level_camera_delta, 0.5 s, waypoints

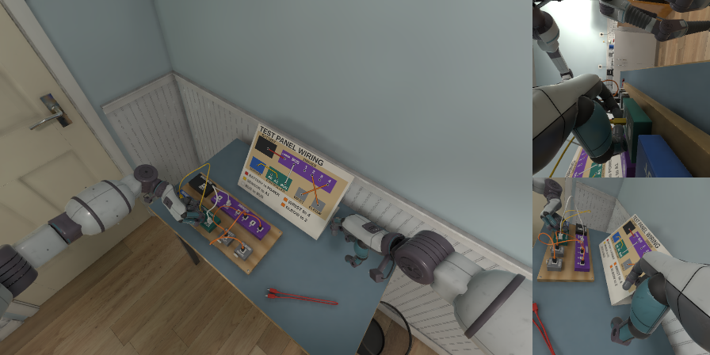R 244 690 279, -15 99 2, -34 -7 94, 39, tips 20 17 146, 22 99 148, 9 54 93. L -214 855 469, 80 57 18, -35 20 91, 2, tips 20 -41 132, 27 -71 135, 9 -56 78. Base. Camera 910, 3 80 61, 100 -3 0

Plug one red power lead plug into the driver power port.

R405538454502515515502t502499501i500501500m500500501 L490486495500500500509t504505501i498490499m500501513 B500500500
